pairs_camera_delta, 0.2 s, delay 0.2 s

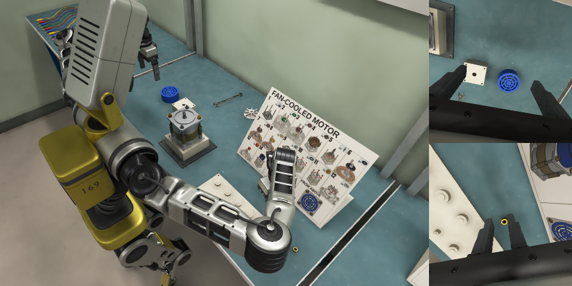R 194 188 925, 0 68 73, 91 -30 28, 24. L -271 -299 1152, 1 69 73, -64 -56 53, 110. Base. Camera 863, 0 -68 -73

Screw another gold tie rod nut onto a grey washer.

R: position x=+16 y=+20 z=-5 rotation rx=+0.0 ry=-5.5 rz=-5.8 | L: position x=+0 y=+0 z=+0 | base forward=+0 left=+0 turn_left=+0.0
